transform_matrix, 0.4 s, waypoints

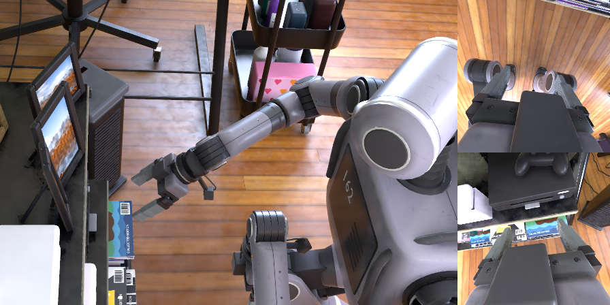R 483 -318 113, 70 1 -72, 0 -100 0, 94. L 278 -28 179, 0 0 -100, 0 -100 0, 94. Camera 582 771 1460, -17 -66 -73, -99 11 14
right matrix: 0.717 0.003 0.697 0.483 -0.001 -1.000 0.005 -0.318 0.697 -0.005 -0.717 0.113; gripper: 0.094
left matrix: 1.000 -0.001 0.000 0.278 -0.001 -1.000 0.000 -0.028 0.000 0.000 -1.000 0.179; gripper: 0.094

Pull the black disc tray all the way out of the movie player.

right matrix: 0.641 0.004 0.768 0.576 -0.001 -1.000 0.006 -0.315 0.768 -0.005 -0.641 0.025
